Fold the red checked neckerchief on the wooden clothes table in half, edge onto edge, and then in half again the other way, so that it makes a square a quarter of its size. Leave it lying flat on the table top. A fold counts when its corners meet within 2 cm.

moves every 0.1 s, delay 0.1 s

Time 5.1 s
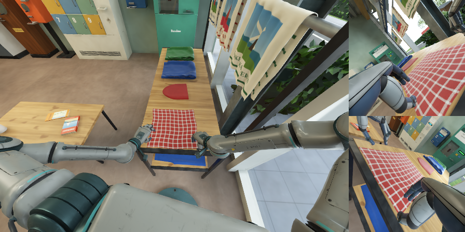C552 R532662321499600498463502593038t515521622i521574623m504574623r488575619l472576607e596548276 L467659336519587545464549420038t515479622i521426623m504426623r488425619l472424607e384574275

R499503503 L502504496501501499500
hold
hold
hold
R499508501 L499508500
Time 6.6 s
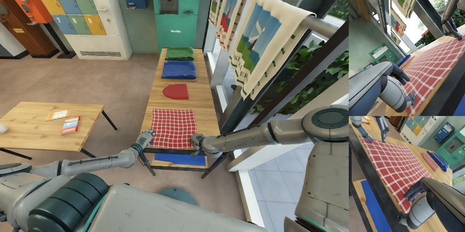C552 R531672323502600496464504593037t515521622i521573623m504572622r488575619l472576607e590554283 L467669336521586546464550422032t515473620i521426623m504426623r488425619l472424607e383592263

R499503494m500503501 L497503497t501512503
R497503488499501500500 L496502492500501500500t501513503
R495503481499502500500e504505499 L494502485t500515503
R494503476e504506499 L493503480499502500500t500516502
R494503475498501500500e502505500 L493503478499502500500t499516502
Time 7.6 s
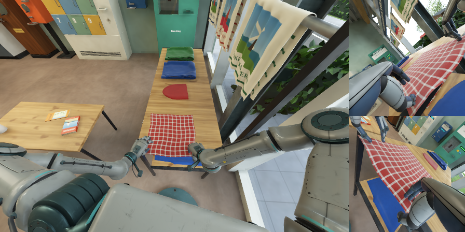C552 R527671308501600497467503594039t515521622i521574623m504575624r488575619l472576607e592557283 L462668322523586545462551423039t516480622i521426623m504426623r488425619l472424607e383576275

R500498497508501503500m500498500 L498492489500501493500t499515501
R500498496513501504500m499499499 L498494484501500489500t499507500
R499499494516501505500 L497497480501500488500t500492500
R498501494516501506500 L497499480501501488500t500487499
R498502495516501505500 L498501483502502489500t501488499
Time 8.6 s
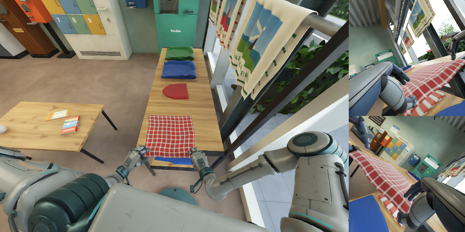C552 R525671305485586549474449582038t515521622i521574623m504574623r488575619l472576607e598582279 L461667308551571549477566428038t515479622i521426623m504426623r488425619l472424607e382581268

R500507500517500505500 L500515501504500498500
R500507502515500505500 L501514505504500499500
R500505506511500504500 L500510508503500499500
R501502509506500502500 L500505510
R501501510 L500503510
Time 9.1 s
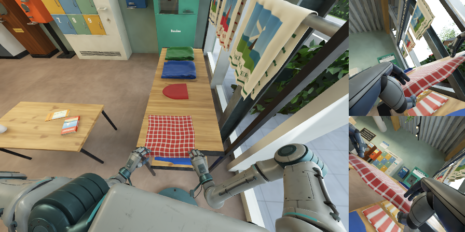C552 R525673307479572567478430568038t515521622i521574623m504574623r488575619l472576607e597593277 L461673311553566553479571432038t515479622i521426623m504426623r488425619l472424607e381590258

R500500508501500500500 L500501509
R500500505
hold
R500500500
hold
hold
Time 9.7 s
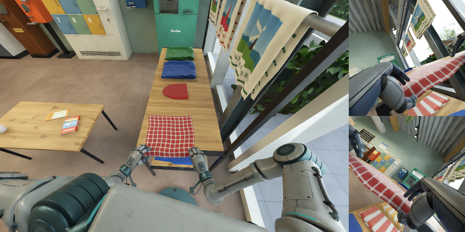C552 R525674310479571568478429567038t515521622i521574623m504574623r488575619l472576607e596593278 L461673313553566553479571432038t515479622i521426623m504426623r488425619l472424607e382591258

R499501497502500501500t500491500i500509500m500509500r500509500l500508498 L497501498502500500500t500509500i500491500m500491500r500491500l500492498
R498501494504500501500 L494502495504500499500
R499503492505500501500 L495504493506500498500
R500505494506500502500 L498507493507500498500
R500508498507500503500 L500508498507500498500l500499500
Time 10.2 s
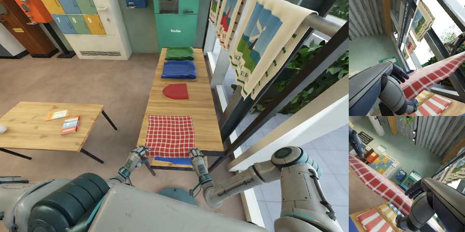C552 R525675308477565572480424562055t515512622i521583623m504583623r488583619l472584606e596598276 L460675311554561558481576438055t515488622i521417623m504417623r488417619l472416606e382595253

R500508503506500502500l500501500 L501507503506500498500
R500504508504500501500 L501504508
R500500512501500500500t500506500i500496500m500495500r500495500l500495501 L501501512t500495500i500504500m500505500r500505500l500505501
R500497511497500499500i500491500l500495501 L500498512497500501500i500509500
R500495508494500498500m500495500r500495500 L500495508495500501500m500505500r500505500
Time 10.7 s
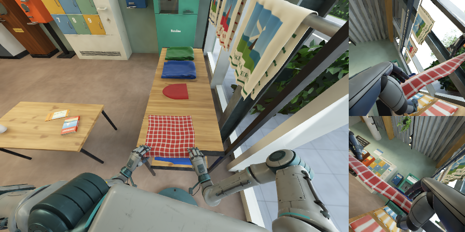C552 R525676312476562575481421559048t515516622i521579623m504579623r488580619l472581607e594600276 L460676316555558561482579441049t515485622i521421623m504421623r488420619l472419607e384600252

R500494504493500498500i500498500m500495500r500495500 L500492503494500502500i500502500m500505500r500505500
R500493499494500498500i500499500r500496500l500497501 L500491500493500502500i500501500l500503501
R500492496495500498500i500499500 L500491497494500502500t500499500r500503500
R500493495495500499500t500502500 L500493495495500502500t500498499i500506499m500502499r500508500l500509501
R500495495i500496500m500499500r500495500l501494501 L500496495t500490498i500510499m500505499r500509500l500509501
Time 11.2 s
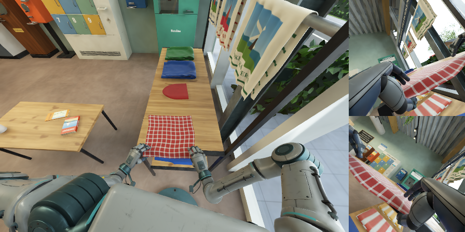C552 R525673312479569569479428566041t515518622i521575623m504574623r488575619l472577607e595594278 L460672315553566554479572433042t516482622i521426623m504426623r488425619l472423607e382592258

R500498496t500503500i500499500m501500500r500499500l500499500 L500498496t500498500i500502500m500501500r500503500l500504500
Ri500501500l500501500 Lt500493499i500503500m500502500r500502500l500503500
R500500499r500502500 Lt499502501i500494500m500497500r500493500l500494499
L500500500i500495500r500494500
Rm499500500 Ll500496500
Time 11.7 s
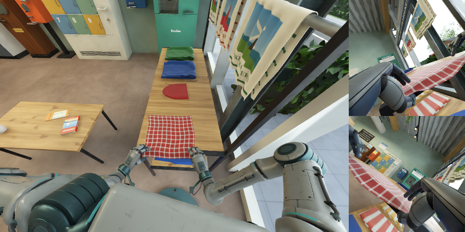C552 R525672310479571568479429567038t516521622i521574623m505574623r488574620l472576607e596592278 L460672314552567553479571433035t515477622i521428623m504426623r488427620l472426607e381589260

Ll501500500
Lt500501500l501500500
Rt499506500i500493500m500495500r500495500l500494500 Lt500494500i500504500m500504500r500505500l500507500
L500499499t500494500l499508500
R500499500t500505500i500492500m500495500r500495500l500494500 Lm500504500r500505500
Rt500505500i500492499m500495500r500495500l500493500 L500499499t500496500i500504500m500504500r500505500l500506500
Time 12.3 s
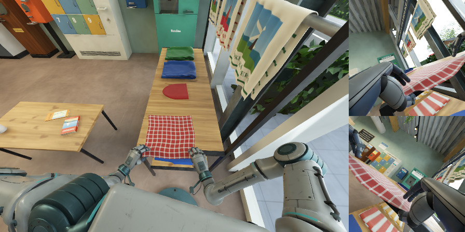C552 R525672310479571568479429567028t515526622i521568623m504570623r488570619l472571608e596592278 L460671313552567553479571433029t515474622i521430623m504429622r488430619l472432608e381589260

Rt500505500i500493499m500495500r500495500 L500499499t500496500m500504500r500505500l500505500
Rt500505500i500494499m500495500r500495500l501494500 L500499498t500496500i500504500m500504500r500505500
R500499500t500505500i500497500m500495500r500495500l501496500 L500499498t500495500i500504500m500504500r500505500l500504500
Rt500505500m500495500r500495500l500496500 Lt500495500i500504500m500504500r500505500
Rt500505500i500496499m500495500r500495500l500496500 L500499499t500495500i500504500m500504501r500505500l500503500
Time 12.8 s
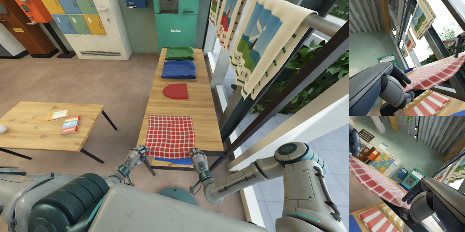C552 R525671310479571568479429567011t515534622i521559622m504561623r488561620l473562608e597592278 L460671313552566553479571433016t515467622i521436623m504436622r488438620l472439608e381588261

Rt500505500i500496499m500495500r500495500l500496500 L500499499t500496500i500504499m500504500r500505500l500503500
R500499500t500505500i500496499m500495500r500495500l500496500 L500499498t500496500i500504499m500505500r500505500l500503500
Rt500505500m500495500r500495500l500495499 Lt500496500m500505500r500505500l500503500
R500499499t500505500i500498500m500495500r500495500l500495499 L500499499t500495500i500500501m500505500r500505500l500504499
Rt500501500i500497500m500494500r500495500 L500499499t500495500m500505500r500505500l500504499
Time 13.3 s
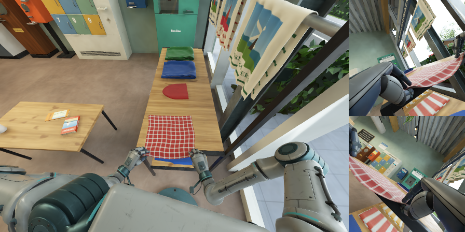C552 R525671310479571568479429567000t515540623i521555621m504554623r488553620l472554607e597592278 L460670312552567553479571433004t515461622i521441622m504443623r488446620l472444607e381587261

Rt500500499m500494499r500494500l500500501 L500499499t500495500m500505500r500506500
Ri500495499m500494499 Lt500495500i500503499m500505500l500499500
R500497501498500499500i500495499l500497500 L499497501t500495500i500505499m500506500
R500491503496500498500l500496499 L499492502t500494499i500503499m500506499
R500484507494500498500t501516494i499495498m501495497 L500485506t500496498i500499500
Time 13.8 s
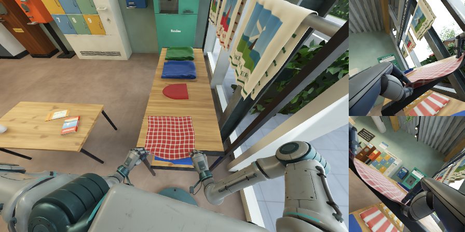C552 R525669310480573566478431569000t515537623i521551620m503549624r488548620l472551607e597589278 L460669312552566553479571433000t515458624i521442622m504448625r487452620l472445607e381585264

R500478511491501497500t503527488i499489496m501492496 L500479510500499500500t500497498i500504499l500494501
R499473518487502496500t505535481i498484493m502490495 L501474516499498500500
R499470525485502496500m502490494 L501472524499498500500i500505499
R499470527486503496500t504533481i497483492m503491495 L500473527499498500500t500497499i500505499
R500474525488503497500 L500476525499497501500i500505499
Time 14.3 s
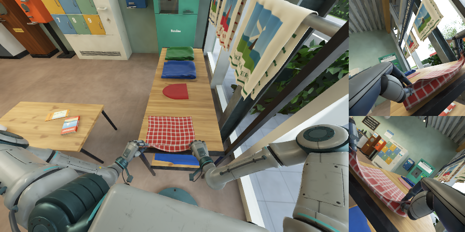C552 R525657319486585550476448582000t516542622i522552620m503547622r488547620l472550606e598570280 L460657320551567553480570431000t515459623i522444621m504449624r488452620l472439608e385572278

R500480520490503498500e500471494 L500482519499497501500i500505499
R500484515492503498500i498481491e500480495 L501487514499498500500i499506498
R499490510495502499500 L500491509t501489496i499504499m501505498
Lt502477489i499510496m501508496l500501500
L500499501t505466481i498516493m501512494l500502500
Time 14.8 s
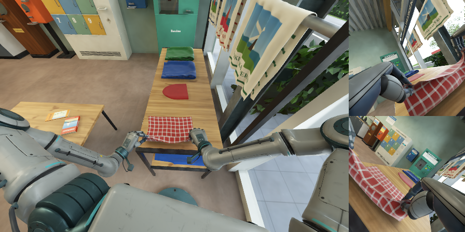C552 R525650327491592538478461589000t516543622i522553621m503547623r488548620l472550606e597555278 L460649329549569554482568429000t515459623i522447621m504450624r488452620l472439608e391560287

R501500500 Lt505465479i498517492
Li497517492m500513493l500502500
Lt504467480m499513493l500503500
hold
Ll500502500
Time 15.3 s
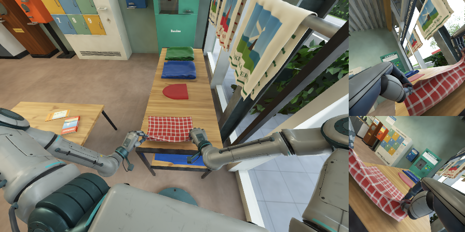C552 R525650327491592538479461589000t516543622i522554621m503547623r488548620l472550606e597555277 L460649329549568554482568429000t515457622i521447621m503450624r488452620l472443608e391560287

Li499518492l500502500
hold
Ll500502500
hold
R500500501499500499500 L500500502499500500500l500502500
R500498505497500499500 L500498505497499501500
